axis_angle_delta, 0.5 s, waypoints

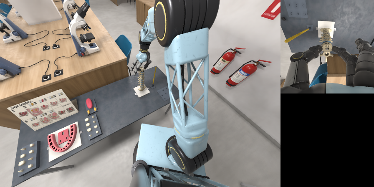R 681 303 387, 0 4 -100, -62 79 3, 28, tips 0 -27 175, 30 95 176, 0 24 177, -30 99 175. Camera 9 215 998, 54 9 -84, 16 -99 0

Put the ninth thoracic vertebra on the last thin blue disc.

position: 0.0 -0.1 -0.6; rotation: 0.31 -0.94 -0.14 0.1; gripper: 1.4; thumb: 0.0 1.3 -0.4; index: 0.0 0.0 0.0; middle: 0.0 -1.9 -0.7; ring: 0.0 0.0 0.0
